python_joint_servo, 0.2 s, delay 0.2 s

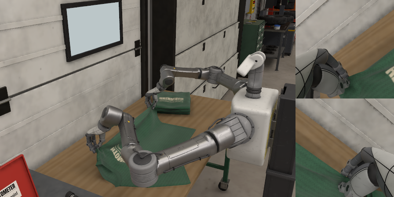R joints 68 62 -54 92 -116 73 -136, 694 -245 920, -4 0 -100, 100 0 -4, 2, tips 18 44 132, 25 61 135, 6 63 134, -11 58 131. L joints 53 66 -45 110 56 -76 53, 692 327 923, -3 0 -100, -100 0 3, 0, tips 20 -56 130, 23 -66 137, 5 -59 135, -11 -54 132. Torso joints 621. Base. Camera -131 1348 1697, 44 -82 -37, -88 -47 -1
right.servo_j([1.189, 1.089, -0.946, 1.601, -2.021, 1.269, -2.374])
right.gripper.move(0.002)
right.move_thumb(0.018, 0.044, 0.132)
right.move_index(0.025, 0.061, 0.135)
right.move_middle(0.006, 0.063, 0.134)
right.move_ring(-0.011, 0.058, 0.131)
left.servo_j([0.925, 1.154, -0.790, 1.927, 0.969, -1.329, 0.928])
left.gripper.move(0.000)
left.move_thumb(0.020, -0.056, 0.130)
left.move_index(0.023, -0.066, 0.137)
left.move_middle(0.005, -0.059, 0.135)
left.move_ring(-0.011, -0.054, 0.132)
torso.move(0.621)
base.move(0.000, 0.000, 0.000)

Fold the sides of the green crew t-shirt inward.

right.servo_j([1.175, 1.030, -0.969, 1.492, -2.036, 1.223, -2.427])
right.gripper.move(0.000)
right.move_thumb(0.018, 0.052, 0.129)
right.move_index(0.024, 0.055, 0.133)
right.move_middle(0.006, 0.060, 0.133)
left.servo_j([0.925, 1.091, -0.822, 1.818, 0.945, -1.290, 0.880])
left.move_thumb(0.022, -0.080, 0.115)
left.move_index(0.021, -0.039, 0.125)
left.move_middle(0.006, -0.049, 0.130)
left.move_ring(-0.011, -0.055, 0.132)
